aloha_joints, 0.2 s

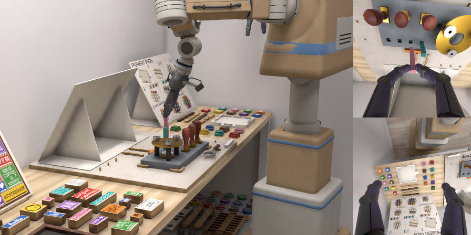R joints 132 30 -93 124 -84 40 96, 287 -195 401, 0 0 -100, 0 100 0, 126, tips 0 -74 146, 0 74 147. L joints 91 52 -110 128 -73 -31 92, 356 323 156, 32 6 -94, -31 95 -4, 7, tips 0 14 146, 0 -10 146. Torso joints 600. Base. Camera -598 1701 540, 54 -81 -23, -83 -56 1
[1.588, 0.908, -1.915, 2.237, -1.268, -0.534, 1.612, 0.06, 0.000, 0.014, 0.146, 0.000, -0.010, 0.146, 2.304, 0.517, -1.626, 2.164, -1.460, 0.694, 1.671, 1.00, 0.000, -0.074, 0.146, 0.000, 0.074, 0.147, 0.600, 0.000, 0.000, 0.000]

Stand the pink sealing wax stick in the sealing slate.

[1.604, 0.853, -2.000, 2.261, -1.226, -0.589, 1.574, 0.00, 0.000, 0.007, 0.143, 0.000, 0.002, 0.141, 2.306, 0.518, -1.625, 2.164, -1.461, 0.696, 1.670, 1.00, 0.000, -0.074, 0.146, 0.000, 0.074, 0.147, 0.600, 0.000, 0.000, 0.000]
